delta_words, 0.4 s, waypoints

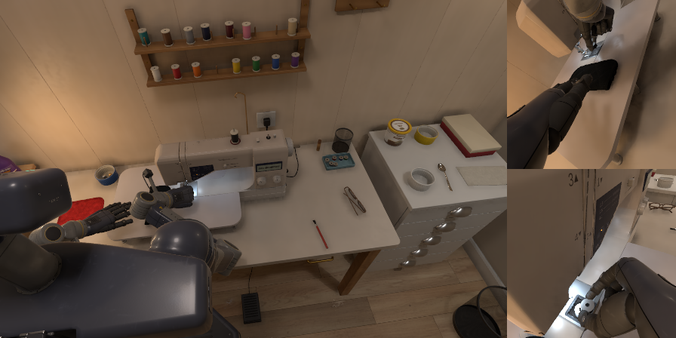R -306 900 634, -18 82 55, 96 2 29, 7, tips 15 31 124, 16 62 126, 7 44 67, -10 41 60, -21 40 54. L -527 907 476, 5 99 15, -61 15 -78, 29, tips 56 -104 74, 27 -144 97, 4 -153 101, -18 -145 98, -40 -123 85. Base. Camera 1749, -3 77 64, 100 4 0

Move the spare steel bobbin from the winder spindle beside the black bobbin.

R left 2 down 2 away 7 close 7t501505499i501495499m500500500r500500500l500500500 L right 0 close 1t500500500i500501501m500500500r500500500l500500500 B500500500
